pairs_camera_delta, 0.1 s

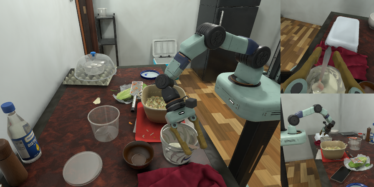R 163 160 518, 36 88 -31, -93 34 -12, 34. Camera 1281, -1 -86 -51

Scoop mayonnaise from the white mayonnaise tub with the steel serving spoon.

position x=+0 y=+0 z=+0 grip=-34
